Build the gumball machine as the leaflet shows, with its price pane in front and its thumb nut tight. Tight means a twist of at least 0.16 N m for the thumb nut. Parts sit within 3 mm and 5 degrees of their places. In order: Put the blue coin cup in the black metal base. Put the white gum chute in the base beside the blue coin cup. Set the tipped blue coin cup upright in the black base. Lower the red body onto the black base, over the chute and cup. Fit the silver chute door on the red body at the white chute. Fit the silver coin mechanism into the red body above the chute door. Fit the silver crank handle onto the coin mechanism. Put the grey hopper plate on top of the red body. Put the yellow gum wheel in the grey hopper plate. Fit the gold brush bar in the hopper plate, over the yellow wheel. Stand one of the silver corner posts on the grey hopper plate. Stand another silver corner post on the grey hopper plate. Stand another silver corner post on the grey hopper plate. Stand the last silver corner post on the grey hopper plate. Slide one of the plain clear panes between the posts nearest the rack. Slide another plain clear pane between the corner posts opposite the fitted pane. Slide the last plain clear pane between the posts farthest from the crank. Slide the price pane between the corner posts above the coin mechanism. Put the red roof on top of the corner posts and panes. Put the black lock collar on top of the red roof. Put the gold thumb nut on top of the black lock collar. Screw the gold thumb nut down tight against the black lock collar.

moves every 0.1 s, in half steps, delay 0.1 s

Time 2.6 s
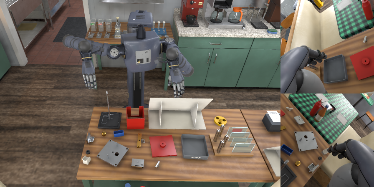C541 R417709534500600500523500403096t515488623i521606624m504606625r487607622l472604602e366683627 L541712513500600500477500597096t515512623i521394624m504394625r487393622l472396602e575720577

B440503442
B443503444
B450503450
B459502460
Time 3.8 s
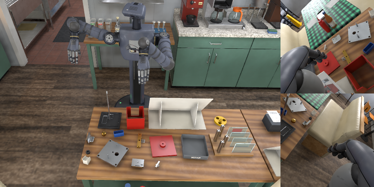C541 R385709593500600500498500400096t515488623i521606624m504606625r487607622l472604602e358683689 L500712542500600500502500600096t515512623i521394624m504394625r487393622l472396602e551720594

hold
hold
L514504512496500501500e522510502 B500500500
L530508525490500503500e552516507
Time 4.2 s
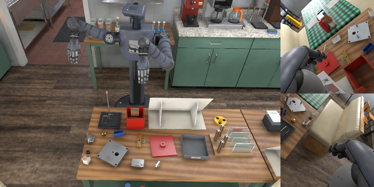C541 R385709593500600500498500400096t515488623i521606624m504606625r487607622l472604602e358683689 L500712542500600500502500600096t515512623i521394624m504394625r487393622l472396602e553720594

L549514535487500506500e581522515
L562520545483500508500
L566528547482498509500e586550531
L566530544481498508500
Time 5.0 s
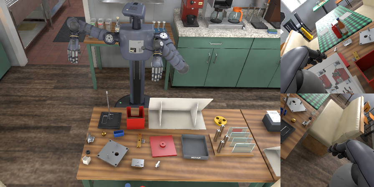C541 R385709593500600500498500400096t515488623i521606624m504606625r487607622l472604602e358683689 L526723558489595472499528596096t515512623i521394624m504394625r487393622l472396602e590742612

L567548529482500509500
L564552526483500508500
L563554524485500507500
L564554523487502506500
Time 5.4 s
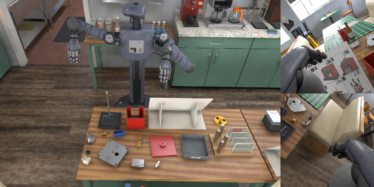C541 R385709593500600500498500400096t515488623i521606624m504606625r487607622l472604602e358683689 L541734564483590459497541591096t515512623i521394624m504394625r487393622l472396602e608752636

L561554518487502506500
L552554514485502507500
L547558514485502507500
L545560515487500506500
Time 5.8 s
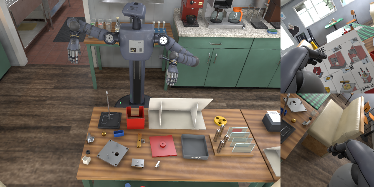C541 R385709593500600500498500400096t515488623i521606624m504606625r487607622l472604602e358683689 L553746567478584450496551586096t515512623i521394624m504394625r487393622l472396602e618752665

L546564512487500506500
L547568508487502506500
L542558505490500503500
L531542501493500503500
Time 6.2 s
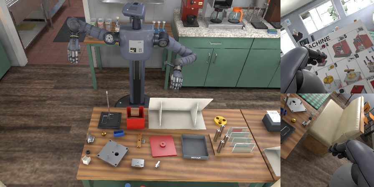C541 R385709593500600500498500400096t515488623i521606624m504606625r487607622l472604602e358683689 L563759569474577442495559580096t515512623i521394624m504394625r487393622l472396602e616757684

L516524500
L504510499
hold
hold
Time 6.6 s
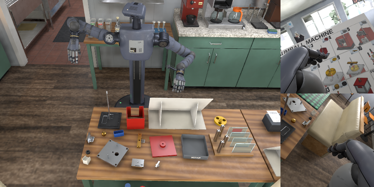C541 R385709593500600500498500400096t515488623i521606624m504606625r487607622l472604602e358683689 L566763569473575440494561579096t515512623i521394624m504394625r487393622l472396602e615758687

L516500495503498500500
L537500486504496499500
L558500477509496498500
L574498471512494498500e542426482
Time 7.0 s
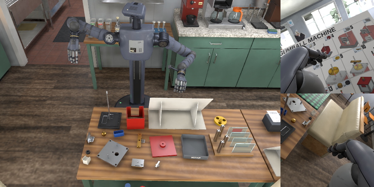C541 R385709593500600500498500400096t515488623i521606624m504606625r487607622l472604602e358683689 L572764567475577441493559580096t515512623i521394624m504394625r487393622l472396602e619752685

L581494471512494498500
L578492473512494498500
L565494476510494500500
L547496482507496499500
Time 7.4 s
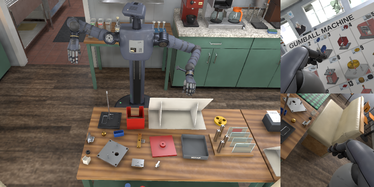C541 R385709593500600500498500400096t515488623i521606624m504606625r487607622l472604602e358683689 L589763561478582447490552585096t515512623i521394624m504394625r487393622l472396602e626735681

L525498490
hold
hold
hold
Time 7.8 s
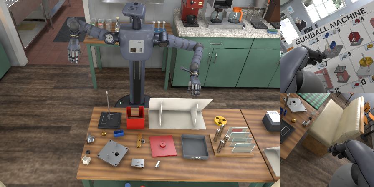C541 R385709593500600500498500400096t515488623i521606624m504606625r487607622l472604602e358683689 L594762559479583449489550586096t515512623i521394624m504394625r487393622l472396602e627732680

hold
L517500499
L537498498
L556498499500498497500
L571498499
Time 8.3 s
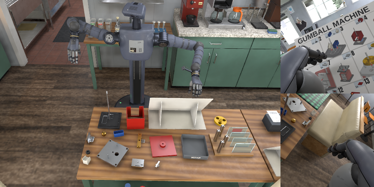C541 R385709593500600500498500400096t515488623i521606624m504606625r487607622l472604602e358683689 L599762559479583449489550586096t515512623i521394624m504394625r487393622l472396602e628729681

L578500499500498497500
L576500498e504478502
L562500497500498497500
L543500496e499508498
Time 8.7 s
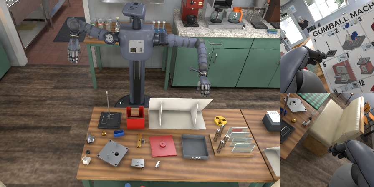C541 R385709593500600500498500400096t515488623i521606624m504606625r487607622l472604602e358684689 L616762558481584449489550586096t515512623i521394624m504394625r487393622l472396602e629724682

L522500498
L506500501
hold
hold
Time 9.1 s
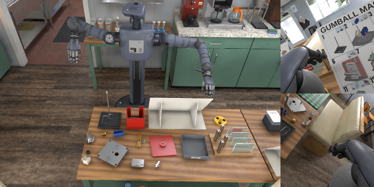C541 R385709593500600500498500400096t515488623i521606624m504606625r487607622l472604602e358683689 L620762558482584449489550586096t515512623i521394624m504394625r487393622l472396602e629725682

L493480503502504499500
L484458505503508497500
L472434507505512496500
L462418510507516497500
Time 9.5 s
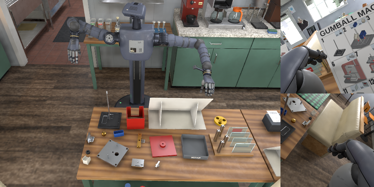C541 R385709593500600500498500400096t515488623i521606624m504606625r487607622l472604602e358683689 L617756559481585451493549587096t515512623i521394624m504394625r487393622l472396602e628726683

L455412508509518495500
L449412507509520495500
L444416507507520497500
L439420508506520495500
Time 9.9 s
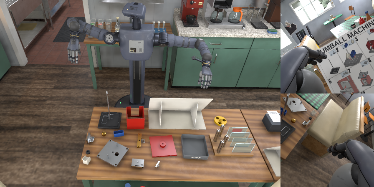C541 R385709593500600500498500400096t515488623i521606624m504606625r487607622l472604602e358683689 L607737561478589459507543590096t515512623i521394624m504394625r487393622l472396602e629722678

L432426511507522492500
L425430512508522491500
L422436511505522491500
L422440511505522491500
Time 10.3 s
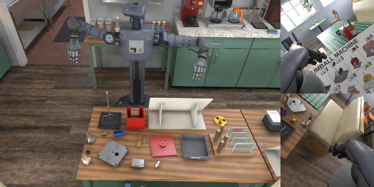C541 R385709593500600500498500400096t515488623i521606624m504606625r487607622l472604602e358683689 L591721564478592468524537589096t515512623i521394624m504394625r487393622l472396602e630713671

L421444510505522491500
L418448509507522492500
L413450510507520492500e489440460
L410452513504520492500
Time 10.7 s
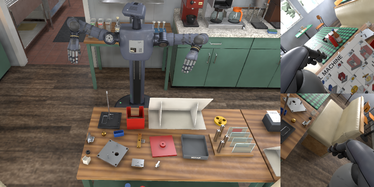C541 R385709593500600500498500400096t515488623i521606624m504606625r487607622l472604602e358683689 L574709566480595475541531585096t515512623i521394624m504394625r487393622l472396602e628699663

L406456511504520492500
L405456509504520492500
L404462508504520492500
L405468507505520493500
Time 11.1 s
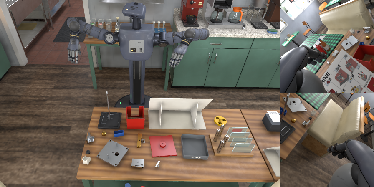C541 R385709593500600500498500400096t515488623i521606624m504606625r487607622l472604602e358683689 L553699569483597481556525579096t515512623i521394624m504394625r487393622l472396602e622684653

L406470504505518493500e457442450
L408472504505518493500
L424480504503514495500
L447490504502510496500
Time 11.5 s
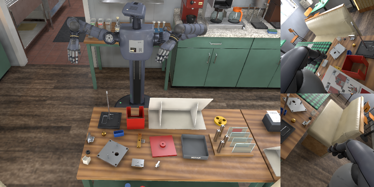C541 R385709593500600500498500400096t515488623i521606624m504606625r487607622l472604602e358683689 L532693570487598487568519571096t515512623i521394624m504394625r487393622l472396602e612672643

L475496504
L496500501
L503500500
hold
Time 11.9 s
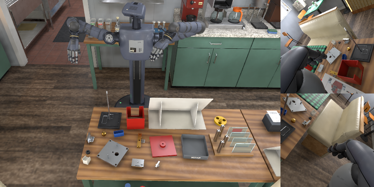C541 R385709593500600500498500400096t515488623i521606624m504606625r487607622l472604602e358683689 L527692571488598488570517569096t515512623i521394624m504394625r487393622l472396602e610670642

B501500500
B507500500
B518500500
B531500499
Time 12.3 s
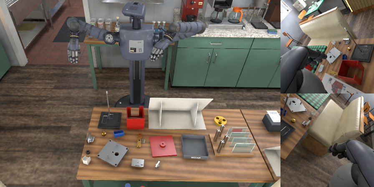C541 R385709592500600500498500400096t515488623i521606624m504606625r487607622l472604602e358683686 L527692570487598487570518569096t515512623i521394624m504394625r487393622l472396602e610670639

B543500498
B552500498
B557500498
B560500498
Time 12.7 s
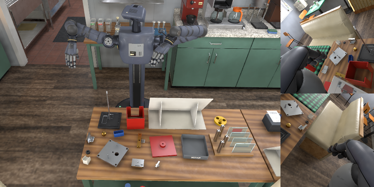C541 R385709571500600500498500400096t515488623i521606624m504606625r487607622l472604602e357683664 L527692549487598488570518569096t515512623i521394624m504394625r487393622l472396602e610670616

B561500498
B558500498
B552500499
B544500499
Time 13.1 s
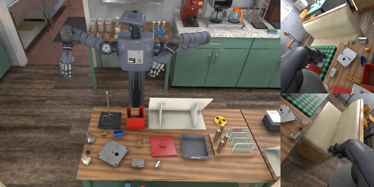C541 R384709545500600500498500400096t515488623i521606624m504606625r487607622l472604602e357683639 L526693522487598488571517568096t515512623i521394624m504394625r487393622l472396602e609670591

B533500499
B520500499
hold
hold
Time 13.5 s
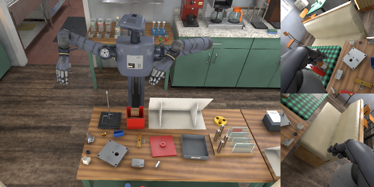C541 R383709532500600500497500400096t515488623i521606624m504606625r487607622l472604602e357683630 L525693509487599488571517568096t515512623i521394624m504394625r487393622l472396602e608670580

hold
hold
hold
hold
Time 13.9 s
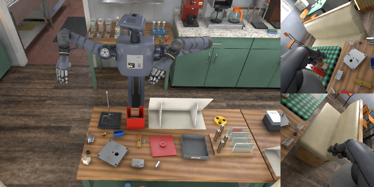C541 R383709534500600500497500400096t515488623i521606624m504606625r487607622l472604602e357683630 L525692511487598488571518568096t515512623i521394624m504394625r487393622l472396602e608670581

hold
hold
hold
hold
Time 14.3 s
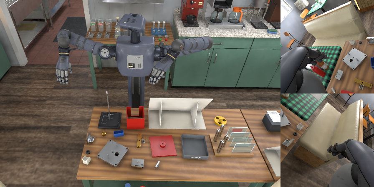C541 R383709534500600500497500400096t515488623i521606624m504606625r487607622l472604602e357683630 L525692511487598488571518568096t515512623i521394624m504394625r487393622l472396602e609670581

hold
Rr500498500
Ri501500500m501500500r500475500l501490505
Ri502500500m502500500r501445484l504460505
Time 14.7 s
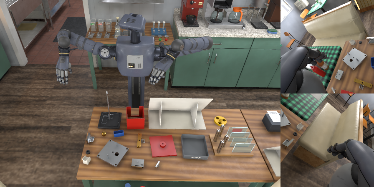C541 R383709533500600500497500400096t515488623i521606624m504606625r487605622l472604602e357683630 L525692510487598488571517568096t515512623i521394624m504394625r487393622l472396602e609670581

Rr502440459l507438484
Ri502500500r503460446l506447457
Rr501486460l503474455
Rr501498483l500496472
